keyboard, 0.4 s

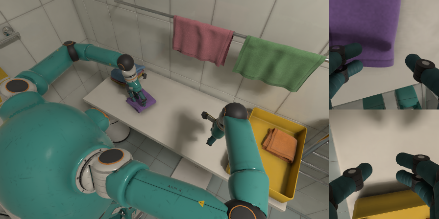R 183 679 384, -6 97 25, 56 -18 81, 28, tips 0 -23 146, 12 22 147, -12 22 147. L -147 740 627, 14 99 -9, 68 -16 -72, 51, tips 0 34 146, 12 -34 147, -12 -34 147. Base. Camera 1667, -2 79 61, 100 2 0

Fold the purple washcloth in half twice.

L> a23 r1 w27 i2 e3 j2 z41 thumb 0 19 0 index 0 -20 0 middle 0 -20 0
